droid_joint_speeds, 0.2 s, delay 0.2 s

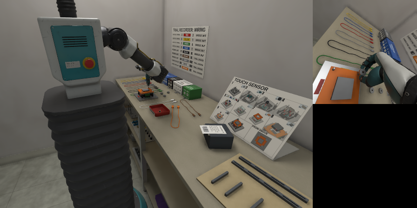R joints 3 51 87 35 -57 27, 453 -566 101, 0 0 -100, 91 -41 0, 17, tips 15 29 124, 24 61 126, 6 61 125, -10 43 56, -22 41 51. Torso joints 458. Base. Camera -815 46 534, 80 -44 -41, -48 -88 -1

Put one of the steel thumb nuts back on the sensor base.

[0.01, 0.00, 0.00, 0.00, -0.01, -0.01, 0.98, 0.000, 0.000, 0.000, 0.000, 0.000, 0.000, 0.002, 0.005, 0.003, 0.000, 0.000, 0.000, 0.000, 0.000, 0.000, 0.000, 0.000, 0.000, 0.00]
